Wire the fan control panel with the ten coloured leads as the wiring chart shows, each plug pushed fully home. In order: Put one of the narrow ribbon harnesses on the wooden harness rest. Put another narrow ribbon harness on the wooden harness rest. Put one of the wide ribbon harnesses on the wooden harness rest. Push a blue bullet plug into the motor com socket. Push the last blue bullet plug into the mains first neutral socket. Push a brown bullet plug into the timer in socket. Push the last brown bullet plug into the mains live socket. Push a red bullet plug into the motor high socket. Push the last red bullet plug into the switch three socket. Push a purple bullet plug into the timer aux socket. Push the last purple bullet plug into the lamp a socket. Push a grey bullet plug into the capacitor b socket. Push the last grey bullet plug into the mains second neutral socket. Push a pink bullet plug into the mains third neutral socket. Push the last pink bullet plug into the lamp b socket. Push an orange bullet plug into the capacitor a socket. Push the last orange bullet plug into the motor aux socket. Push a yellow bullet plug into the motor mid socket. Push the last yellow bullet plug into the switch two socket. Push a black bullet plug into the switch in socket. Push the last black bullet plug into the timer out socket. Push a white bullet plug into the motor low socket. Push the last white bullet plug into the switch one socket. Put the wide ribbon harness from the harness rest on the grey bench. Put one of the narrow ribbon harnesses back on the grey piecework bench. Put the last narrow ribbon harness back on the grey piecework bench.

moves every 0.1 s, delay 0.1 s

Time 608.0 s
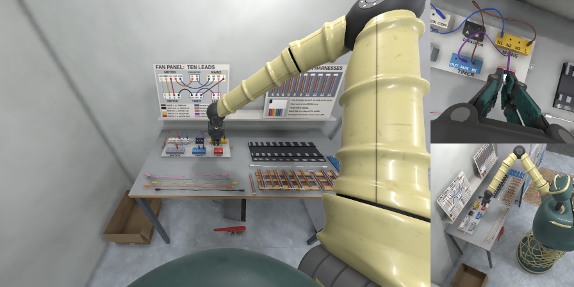C541 R504629409501595532600500497008e586499347 E482540

R500509500e500505505
R500519500e496510509
R500528501e491512512
R500528501e491512512
R500522500
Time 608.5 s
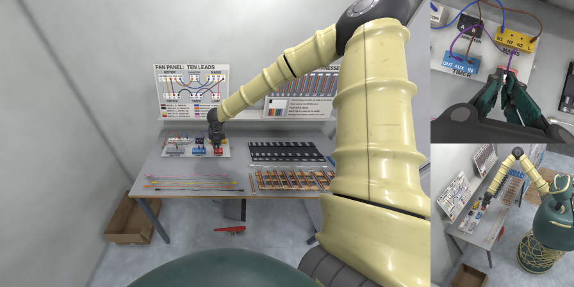C541 R503637409501595532600500497008e583502350 E482540

R500514500
R500509500
R500507500500499500500
R501510500
R501510500
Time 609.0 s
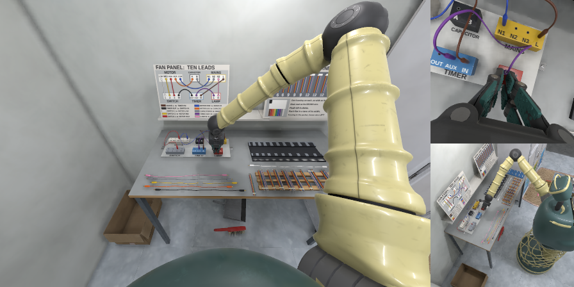C541 R504644410500594533600500498008e581506354 E482540

R501509500
hold
R501507500
hold
hold
R500504500
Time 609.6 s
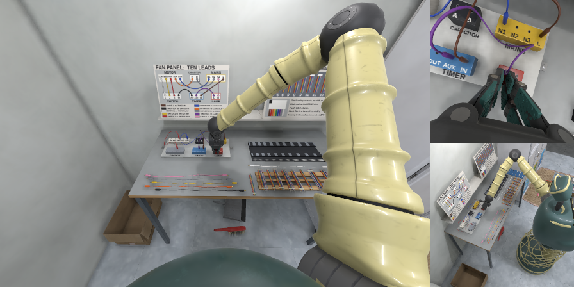C541 R503646410500594534600500498008e580506354 E482540

R500502500498500500515
R500501500499500500509
R500499500
R500498500
hold
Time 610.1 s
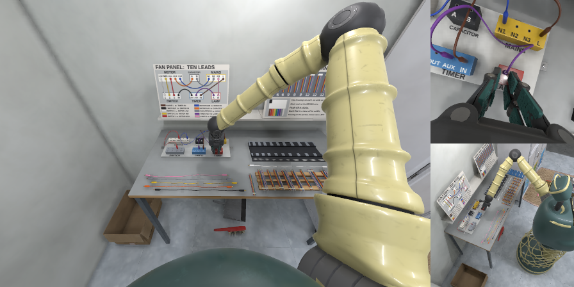C541 R503646409500594533600500498017e580506354 E482540

hold
hold
hold
R499493497e504499498
R499486494
R500474490
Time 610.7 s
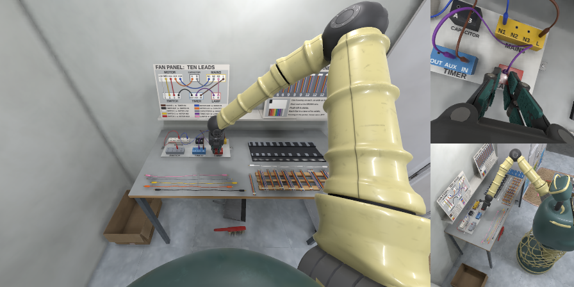C541 R503644408500594533600500498017e581506353 E482540

R499462486e513480481
R499454487e517479477
R500452488e518479476
R501450489498499499500e518480476
R502450487496498497500e518483477
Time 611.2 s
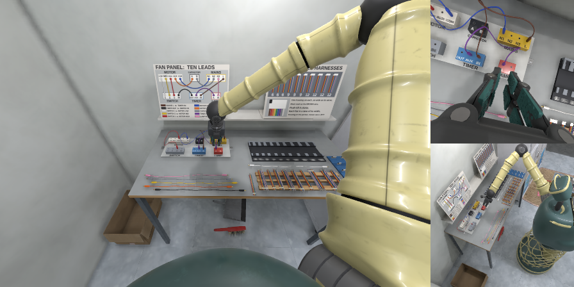C541 R503619401500595532600500499017e590493340 E482540

R504465484493494493500e512492486
R507484483489489489500e503499498
R508501483485486485500e492505508
R508510483483484483500e483508515
R509514482481482482500e477510519
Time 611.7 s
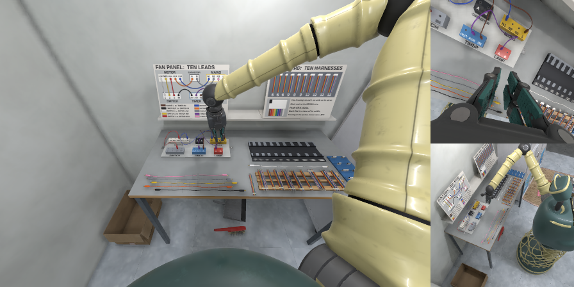C541 R507611392516598513596481522017e591493339 E482540

R509513482481482481500e473509519
R509514481481482481500
R508514481481482481523
R507513482481482481500e463511518
R507514482481482481500e462513519
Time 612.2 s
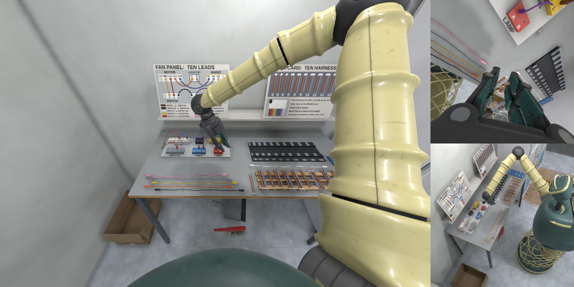C541 R512617383544589492575468557031e578496347 E482540

R507515483481482481500e460514518
R505516483481482482500e458516517
R504516482481482482500e457518516
R504516483482482481500e456520515
R504517483482482481500e456522514
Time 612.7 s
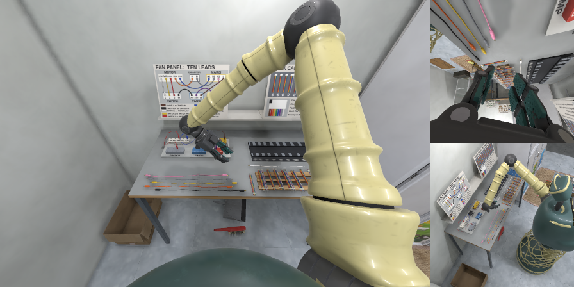C541 R515626374575564485540474588040e557504356 E482540

R504519483482483482500e454522511
R503522484484484484500e444516504
R502524486486486486500e435511496
R500523490490490490500e443509493
R500520494495495495500e465511497
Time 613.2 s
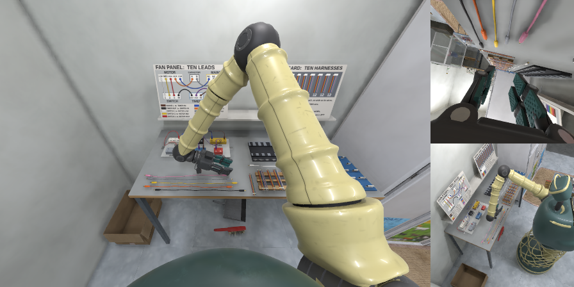C541 R517637366593535495507497600040e529514360 E482540

R501513497498498498500
R501506499
hold
R499500500
hold
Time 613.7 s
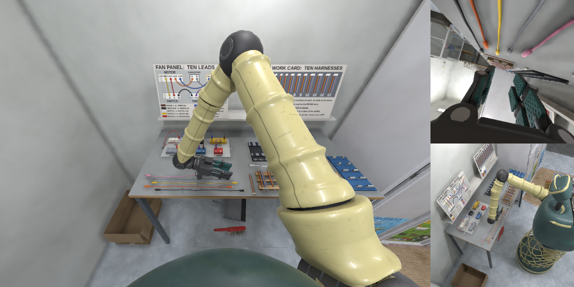C541 R517642364595532497504500600040e519518360 E482540

hold
R500503499500500500476
R500507499500499500500
R501514499
R501519499500499501500e496515506
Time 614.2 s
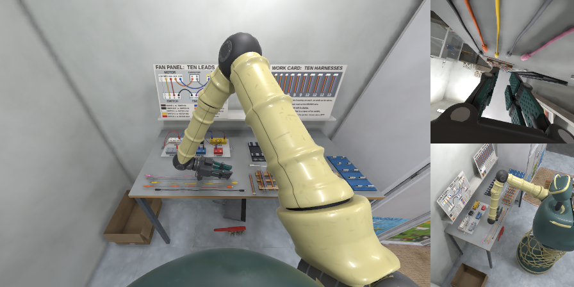C541 R517646364595532497503500600016e517520361 E482540

R500518499e498515507
R500514499
R500509500500500500500
R500505500
hold
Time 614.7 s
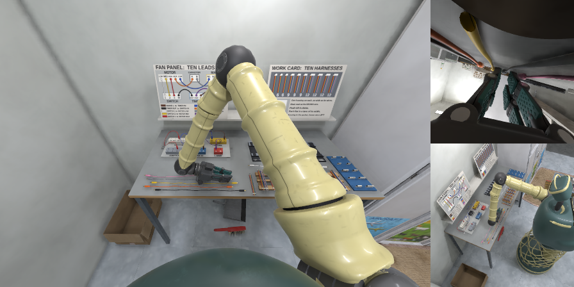C541 R517652364595532498502500600016e516526363 E482540

R500502500500500500492
R500502500500500500492
R500502500500500501492
R500501500500500501495
R500501500500500501495
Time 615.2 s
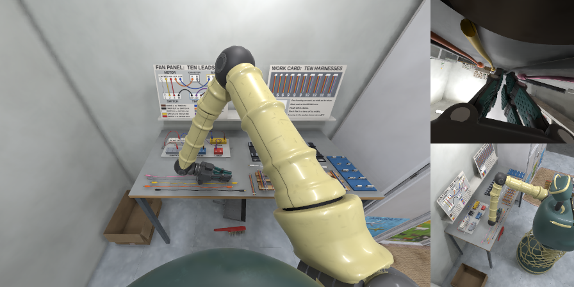C541 R517652364595532498502500600009e516526363 E482540

R500501500500500500495
hold
hold
hold
hold
R500496500
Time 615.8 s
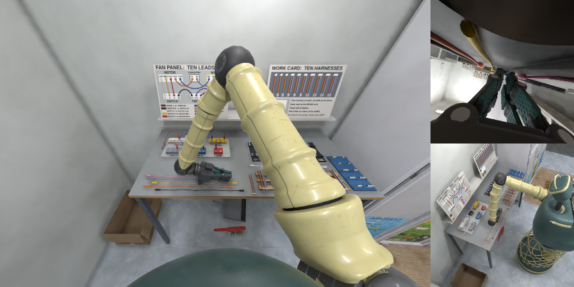C541 R517652364595532498502500600008e516526363 E482540

R500489500500500501500
R500473501e512477492
R499460503501502501500e519468489
R496461509504505505500e522467488
R493469517508508508500e521472489
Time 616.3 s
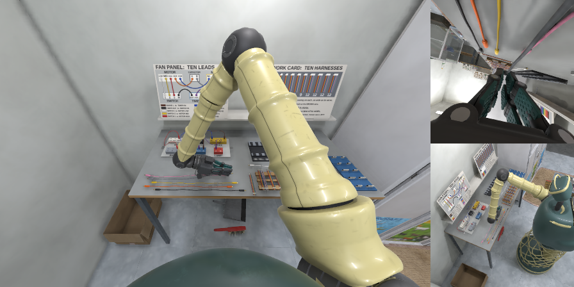C541 R516638366593537496505497600008e523513359 E482540

R488480526512513511500e524481494
R484488533516516515500e526487497
R482490536517517517500e527488498
R482489535518517517500e527489497
R482488535518517518500e528489496
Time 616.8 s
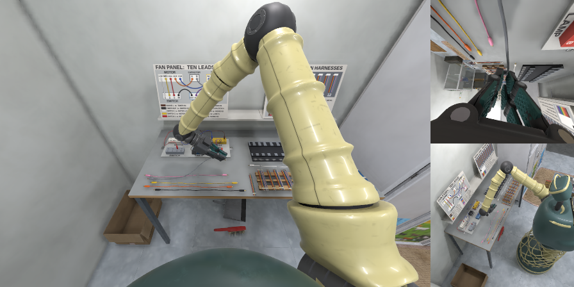C541 R509630381579559486534477591008e534506356 E482540

R483490535518517518500e527490496
R483490535518518518500e525491496
R482490535518518518500e524492496
R481491535519517518500e522493496
R480493535519517518500e520494496
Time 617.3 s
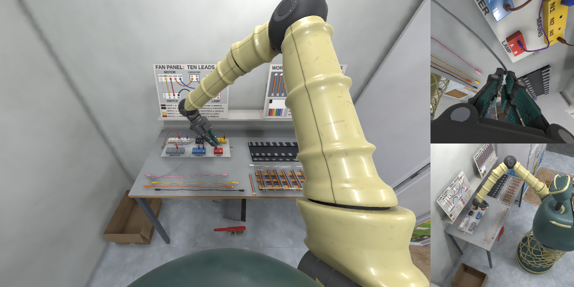C541 R498624403548587490573467560008e549500354 E482540

R480494534518518518500e518495496
R480494534518518518500e515494496
R479493535519517518500e512493495
R479493535519517518500e508493495
R479496534518517518500e502494495
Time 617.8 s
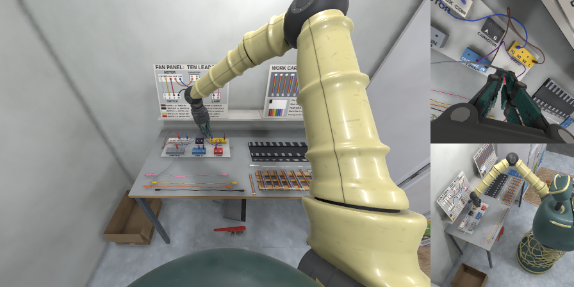C541 R489621420520598509594479526008e555498352 E482540

R480500532517516517500e495495495
R483508525514513514500e490498498
R488514517510509510500e486500500
R493518509506505505500e486502502
R497519503503502502500e489505504
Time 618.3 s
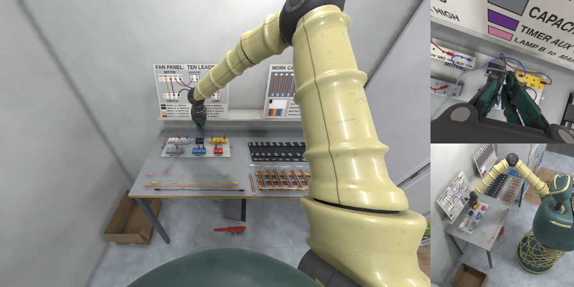C541 R480623434501595530600499499008e552497351 E482540

R499514500e494504503
R500507499e497502501
Re499501500
hold
hold
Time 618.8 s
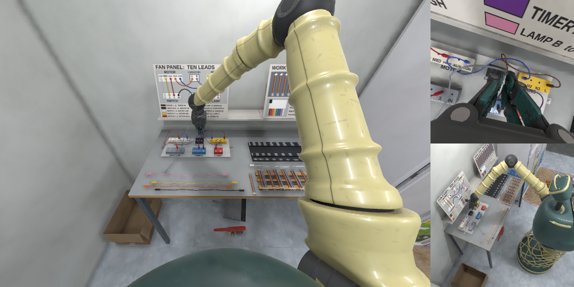C541 R480628435500595532600500498008e549498352 E482540

hold
hold
hold
R499503499
R499507499
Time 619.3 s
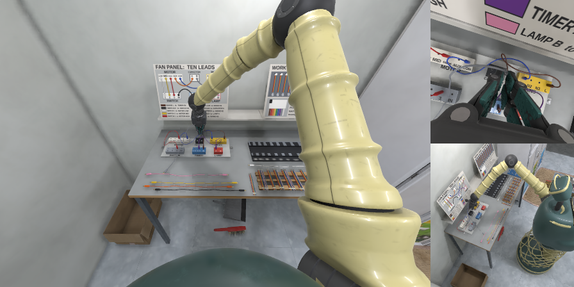C541 R480628435500595532600500498008e548498352 E482540

R499515500501500500500
R499523500e490509507
R499526500e489512508
R499524500e488511507
R499517499e491508505
